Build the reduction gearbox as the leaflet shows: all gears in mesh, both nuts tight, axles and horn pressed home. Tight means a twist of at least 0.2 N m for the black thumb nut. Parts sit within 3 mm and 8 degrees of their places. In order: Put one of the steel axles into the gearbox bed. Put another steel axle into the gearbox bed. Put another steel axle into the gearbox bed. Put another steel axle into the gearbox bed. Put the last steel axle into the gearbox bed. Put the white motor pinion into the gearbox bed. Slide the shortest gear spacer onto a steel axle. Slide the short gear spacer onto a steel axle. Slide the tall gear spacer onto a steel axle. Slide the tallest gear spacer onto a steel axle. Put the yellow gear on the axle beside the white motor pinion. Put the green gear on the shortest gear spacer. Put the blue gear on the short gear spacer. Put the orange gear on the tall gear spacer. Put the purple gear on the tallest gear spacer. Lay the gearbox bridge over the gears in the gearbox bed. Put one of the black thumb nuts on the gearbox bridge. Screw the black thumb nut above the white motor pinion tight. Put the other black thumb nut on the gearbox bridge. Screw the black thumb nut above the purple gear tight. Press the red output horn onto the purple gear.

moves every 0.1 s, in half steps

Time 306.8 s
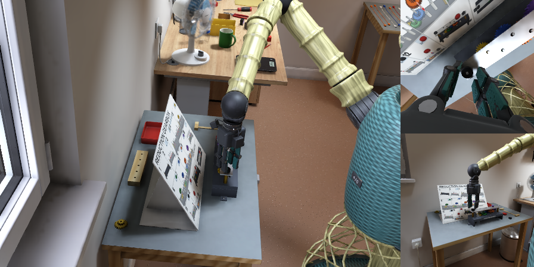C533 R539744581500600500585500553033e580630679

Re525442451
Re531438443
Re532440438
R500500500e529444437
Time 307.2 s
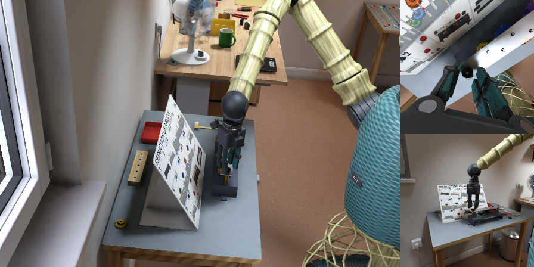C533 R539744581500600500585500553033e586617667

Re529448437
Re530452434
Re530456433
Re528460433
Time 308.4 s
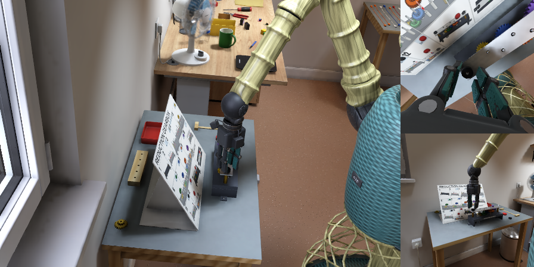C533 R539744581500600500585500553033e603595625

Re504498486
hold
hold
R502494499
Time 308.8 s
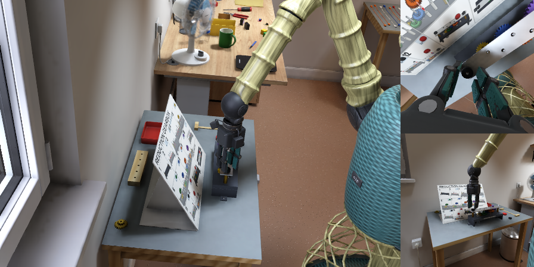C533 R539744581500600500585500553033e604594624

R501490504500496500506
R505482517500484500500
R508474535500470500500
R517468564500448500500
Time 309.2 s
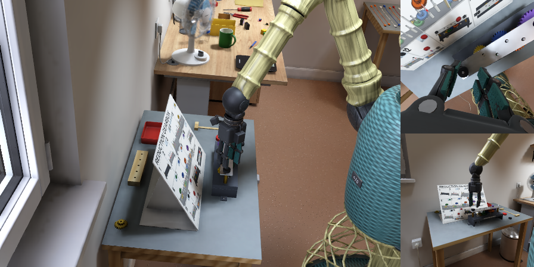C533 R540740585500600500578500563039e607593631

R522468587500426500500e530508641
R524472599500416500500e534522661
R525480603502412499500e537534664
R527486605502410501500e541546663
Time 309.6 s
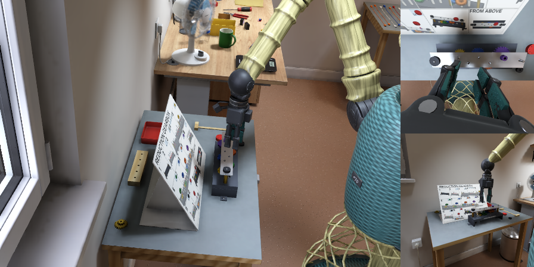C533 R546734606500600499527501596039e615597665

R526492599502416501500e542556654
R519498571502440499500e527554617
R510502539502464499500e509558591
R507502525504476499500e494578598
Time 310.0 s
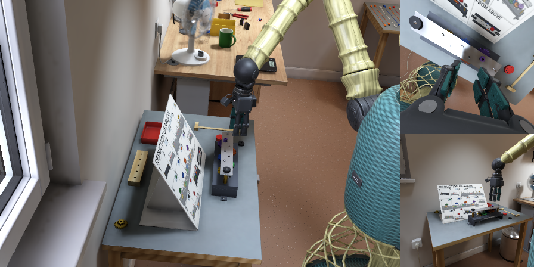C533 R550733622499600499480501598039e621610693

R507502525502478499500e490594605
R506502527500478500500e493596596
R506502525502478499500e496594583
R507502523502478499500e499590571
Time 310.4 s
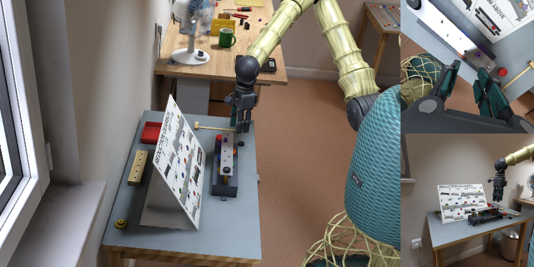C533 R552734628500600500464500593039e621631715

R508502527502478499500e499590567
R508506535500472500500e503610572
R510512541500466500500e506634575
R511514543502464499500e509640570
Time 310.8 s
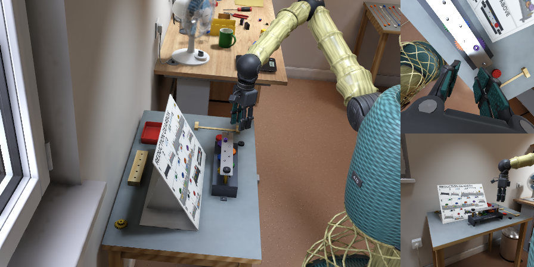C533 R554735635500600500445500583039e622656732

R511514543502462501500e511638557
R513518544502460499500e517638549
R514528546502460499500e518646540
R512534547502458499500e517652528
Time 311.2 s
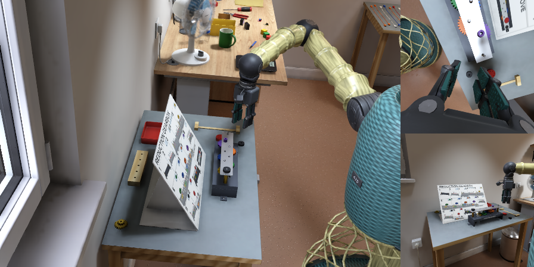C533 R556740645499600500422500563039e626690744

R512538547502458499500
R514554546502460499500e536636514
R514570546502460499500e544626508
R511578536502468499500e542588502
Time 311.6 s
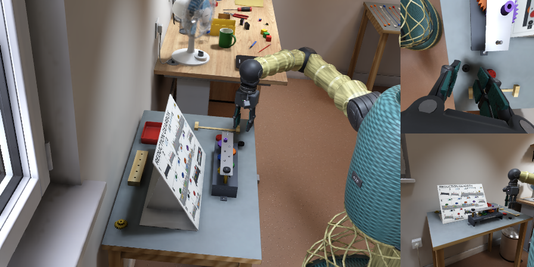C533 R559749654500600499408500540039e634722747

R506576521502480501500e537540504
R504558507502490501500e525508505
R502536501e511496503
R500516500
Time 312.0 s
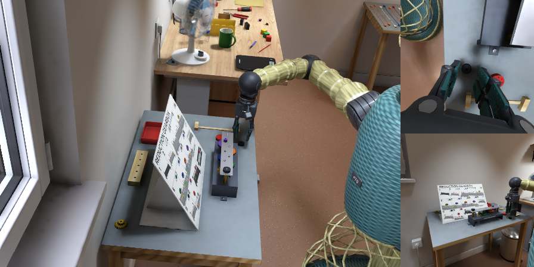C533 R560765659500600500404500527039e640727747

R500506500
hold
hold
R501498498
hold
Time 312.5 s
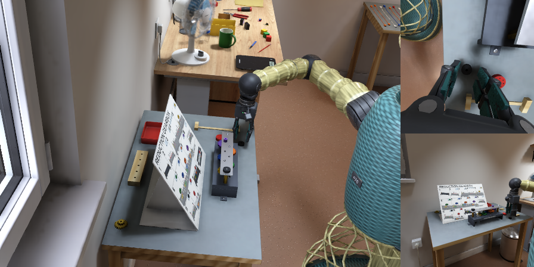C533 R560765659499600500404499527039e640727747

R500504500
R502520499
R502534499
R502536499
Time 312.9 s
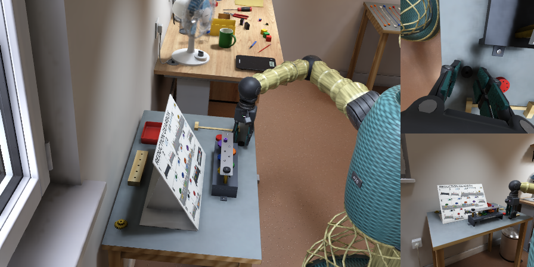C533 R560771659500600500404500527039e641728747

R502528499
R502514499
hold
hold
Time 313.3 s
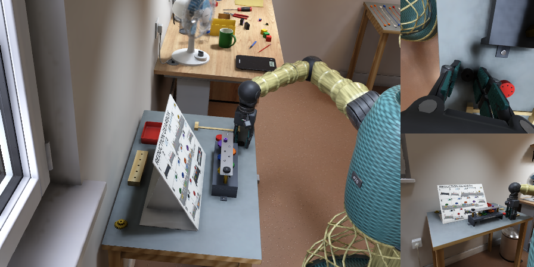C533 R561774659499600500404499527039e642729747

R500498500500500500479
hold
hold
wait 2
R499500498500500500495
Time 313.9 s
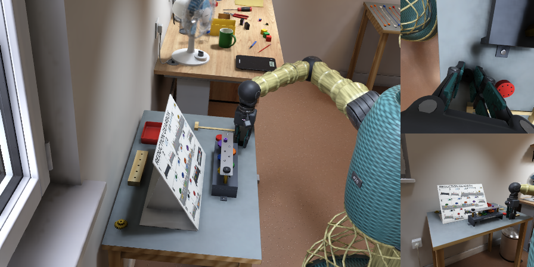C533 R561773659499600500404500527023e642729747

hold
hold
R500488500
R500474500500498500500
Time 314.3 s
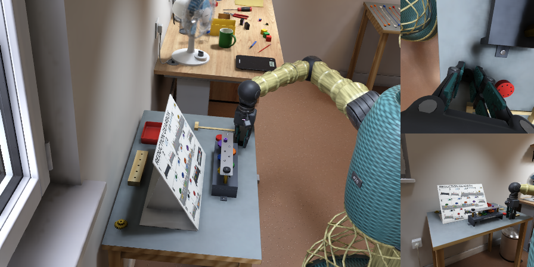C533 R560773659499600500404500527022e642729747

R499454498500494500500
R498434494500488500500
R493414490502468499500e468444499
R487404485502446499500e462428499
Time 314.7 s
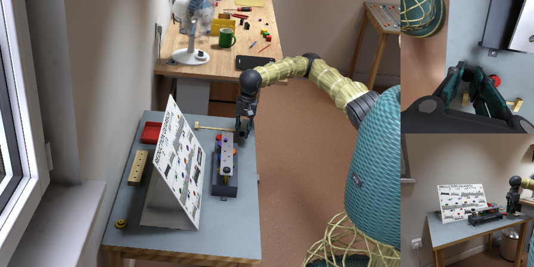C533 R560759658499600500401499514022e638723747

R484412480501426498500
R480428477499414498500
R478446475500410500500
R480458475500410500500
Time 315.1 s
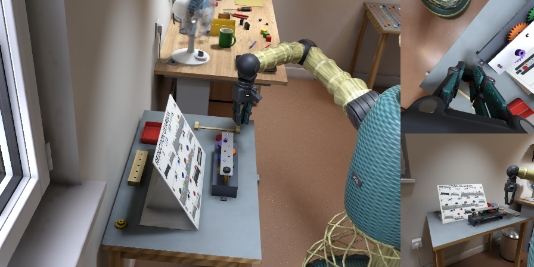C533 R555742654500600500411500454022e629707746

R480468475500410500500
R478476475498408501500
R480484477498408501500
R480488477501410502500
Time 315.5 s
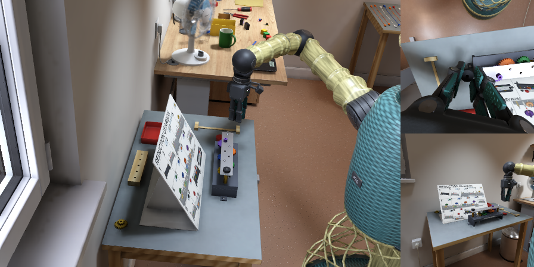C533 R551737649500600500454500411022e623696743

R480492475501410502500
R480496475500410500500
R480500477500410500500
R481504479498412501500
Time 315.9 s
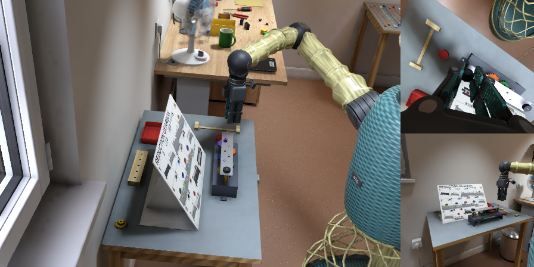C533 R546736643500600500529500404022e617687740

R484510480498424501500
R487514483500440500500
R493512490500464500500
R496506495501484502500
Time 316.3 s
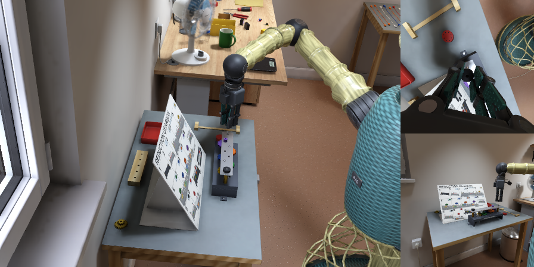C533 R543739640501600500568499427022e613683737

hold
R502502499
hold
hold
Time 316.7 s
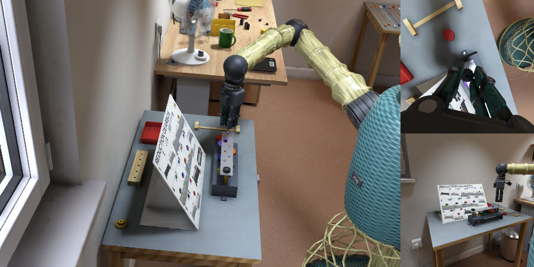C533 R543739640500600500570500429022e613684737

R500510500
R502520499
R502522499
R501518498498502501500
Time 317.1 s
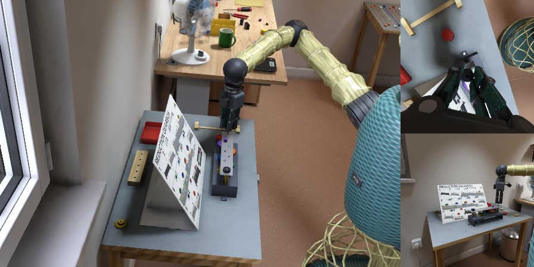C533 R543743640500600500570500428022e613685738

R501512498498508501500
R500506500500512500500
R500504500500516500500
R499504498500518500500
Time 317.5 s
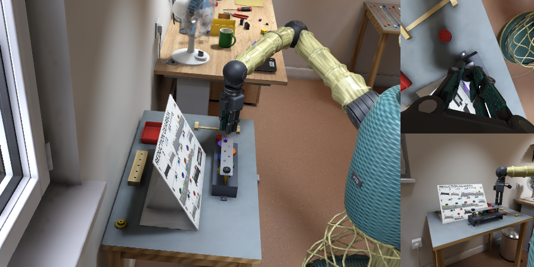C533 R543745640500600500563500423022e613686738

R499504498500520500500
R500504500500518500500
R502502499500510500500
hold
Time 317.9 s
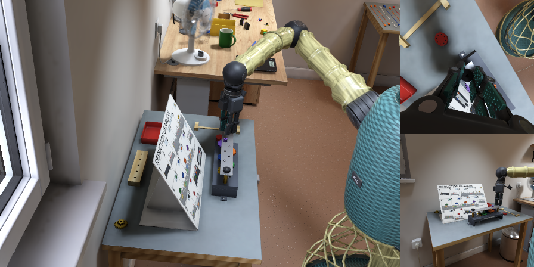C533 R543746640500600499554499416022e613686738

hold
hold
R500508500
R500516500
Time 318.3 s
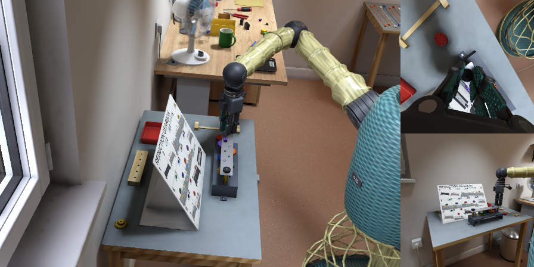C533 R543747640500600499554500416022e613686738

R499512498
hold
hold
R500508500500540500490e498508499
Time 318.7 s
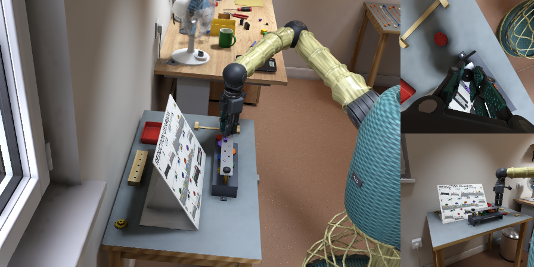C533 R543747640500600500550500414022e613686738

R500508500500580500500e498508499
R500508500500594500500
R500508500500598500500
R500508500499600498500
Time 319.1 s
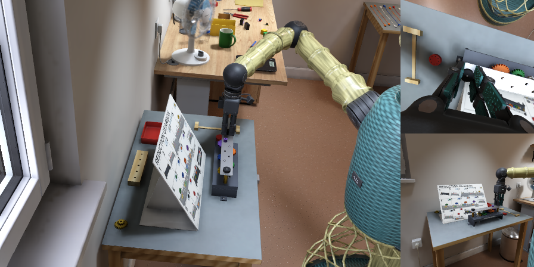C533 R543747640500600500481500402022e613686738

R500508500499600498500
R499508498500600500500
R499508498500600500500e501500502
R499506498500600500500e498504501
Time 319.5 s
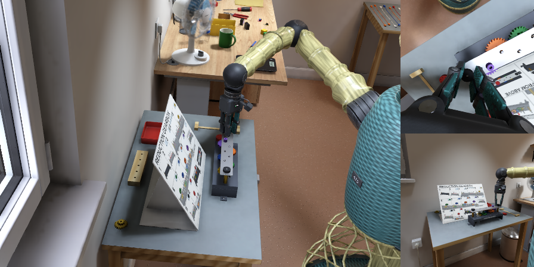C533 R543747640500600500419500442022e613685738

R500506500500600500500
R500506500500600500500
R499506498500600500500
R499506498498600499500
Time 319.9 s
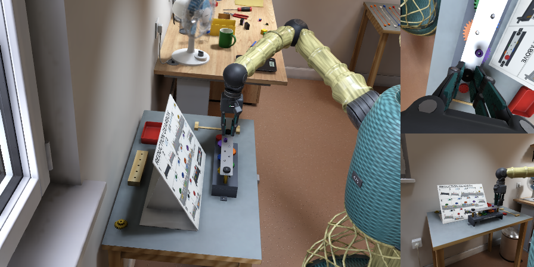C533 R543747640500600500401499513022e613684738

R499506498498602501500
R499506498500602500500e498502499
R499506498499600498500
R500506500500600500500
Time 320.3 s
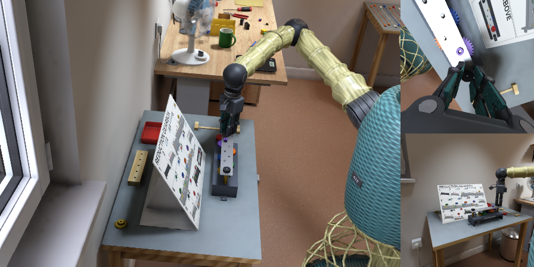C533 R543747640500600500437499578022e613683737

R500506500500600500500
R499506498499600498500
R499506498500600500500
R499506498500600500500e501502502
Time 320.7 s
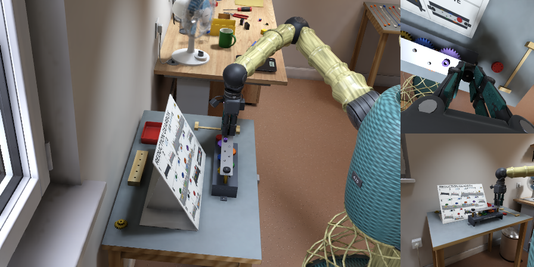C533 R543747640500600501508499600022e613681737

R500506500498600501500
R500506500498600501500
R500506500499600498500
R499506498499602498500
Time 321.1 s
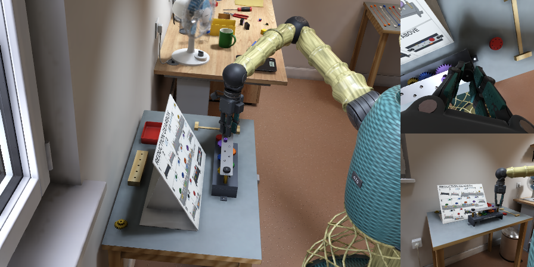C533 R543747640500600500574500567022e613680737

R499506498500600500500e501500502
R500506500500598500500
R500506500500592500500
R500506500500562500500
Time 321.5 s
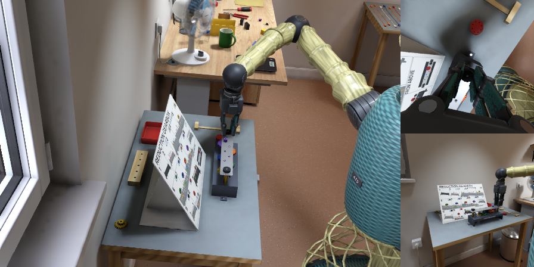C533 R543747640500600500600500504022e613679737

hold
hold
R500506500500502500500
hold
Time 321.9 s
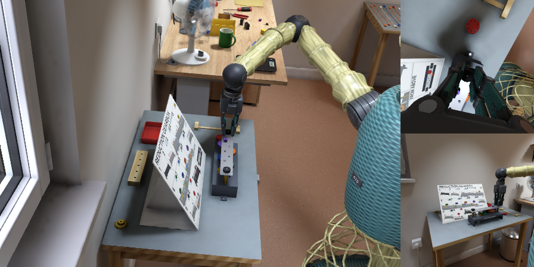C533 R543747640500600500600500499022e614679737

hold
R500506500500500500511
hold
hold
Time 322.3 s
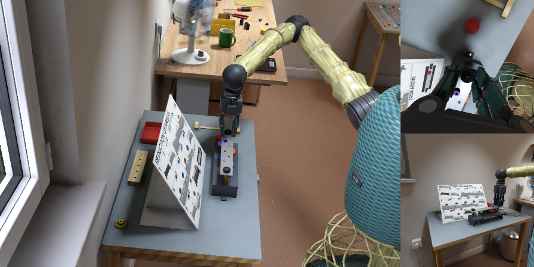C533 R543748640500600500600500499033e614679737

hold
R501498498500498500500
R501498498500468500500
R499498498500432500500e499510502
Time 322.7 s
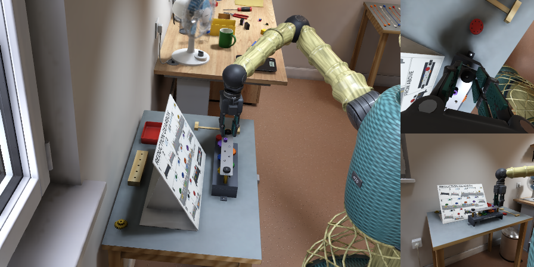C533 R543748640500600500599500516033e614679737

R500500500500410500500
R500502500500404500500
R499498498500402500500
R499498498500400500500
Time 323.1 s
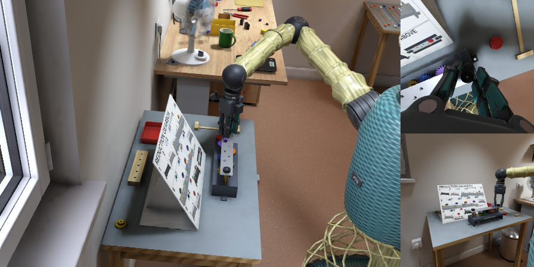C533 R543748640501600500562499578033e613681737

R502498499501400502500e501510502
R502500499501402502500
R500500500500402500500
R499500498500402500500
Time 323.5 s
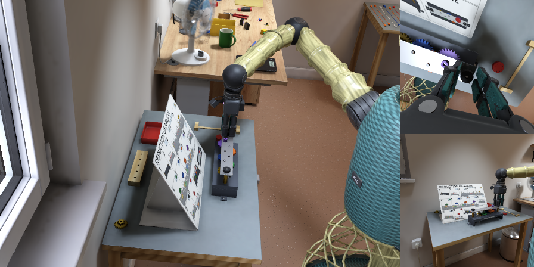C533 R543748640500600500491500600033e613682737

R501500498500402500500e499510502
R502500499500400500500
R500500500500400500500
R499498498501402502500
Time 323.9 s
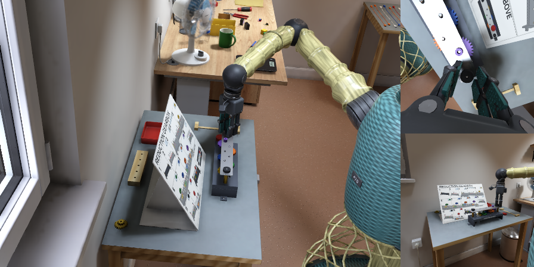C533 R543748640500600500425500566033e613683737

R499498498501402502500
R502500499500402500500e501508502
R502500499500402500500
R500500500500402500500
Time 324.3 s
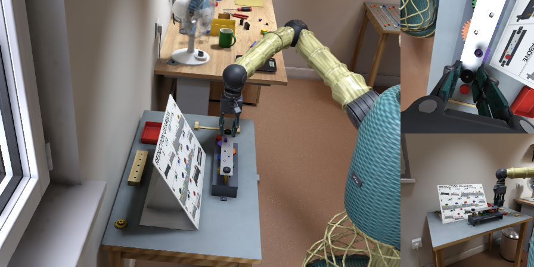C533 R543748640500600500400500497033e613684738

R500498500501400502500
R501498498501400502500e498508499
R501500498500402500500
R500500500500402500500
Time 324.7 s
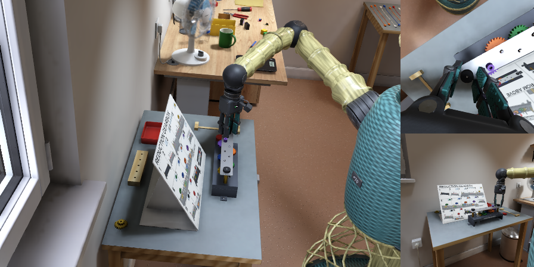C533 R543748640500600499430500429033e613685738

R500500500501402502500
R500498500501402502500
R499500498500400500500
R499500498500400500500e498506501
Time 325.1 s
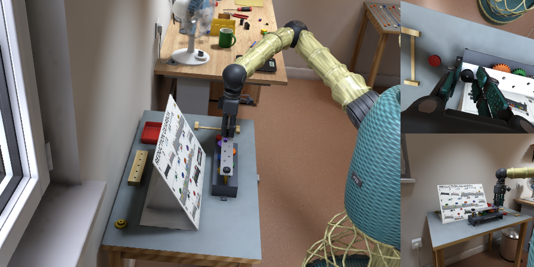C533 R543748640500600499498499400033e613686738

R502500499500404500500
R502498499500408500500
R501498498501432502500
R499500498501470502500
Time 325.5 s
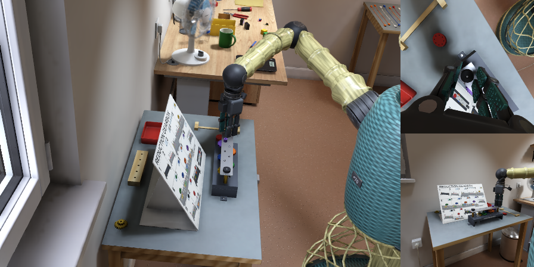C533 R543748640500600500553500415033e613686738

R500500500500494500500
R500500500500500500467
hold
hold
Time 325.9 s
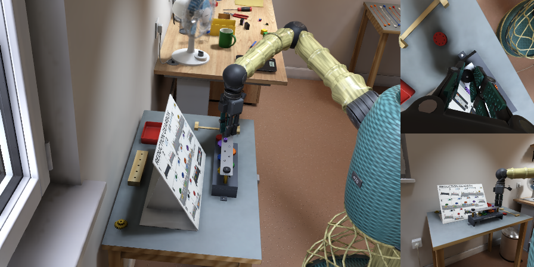C533 R543748640500600500554500416023e613686738

hold
hold
R500498500500526500500
R500498500500562500500
R500498500499586498500e497500497
